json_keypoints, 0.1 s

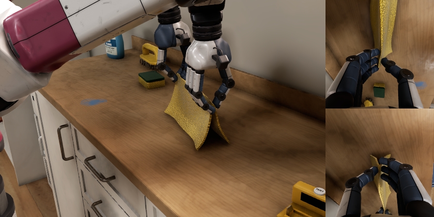R 533 -212 112, 5 -1 -100, -96 26 -5, 4, tips 0 -12 144, 23 8 146, 0 10 147, -23 8 146. L 587 -4 113, 11 -3 -99, -96 26 -11, 5, tips 0 12 145, 23 -9 146, 0 -10 147, -23 -8 146. Camera 39 -833 439, 47 79 -39, 85 -53 -6
{"right": {"points": [527.3, -211.0, 232.2, 544.6, -215.1, 112.9, 521.1, -208.8, 111.8], "thumb": [0.0, -12.0, 144.3], "index": [23.0, 7.9, 146.2], "middle": [0.0, 10.1, 147.0], "ring": [-23.0, 8.1, 146.4]}, "left": {"points": [573.6, -1.3, 232.3, 574.6, -1.1, 111.7, 598.5, -7.6, 114.4], "thumb": [0.0, 12.2, 145.2], "index": [23.0, -9.1, 146.0], "middle": [0.0, -10.4, 147.0], "ring": [-23.0, -8.1, 146.1]}}

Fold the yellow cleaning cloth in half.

{"right": {"points": [542.3, -214.3, 252.4, 564.2, -220.5, 134.1, 543.4, -214.9, 131.9], "thumb": [0.0, -11.4, 144.1], "index": [23.0, 7.7, 146.2], "middle": [0.0, 8.2, 146.4]}, "left": {"points": [596.9, -6.7, 252.4, 597.4, -7.1, 131.9, 619.4, -13.1, 134.2], "thumb": [0.0, 11.6, 145.1], "index": [23.0, -8.7, 146.3], "middle": [0.0, -8.8, 146.7], "ring": [-23.0, -8.0, 146.2]}}
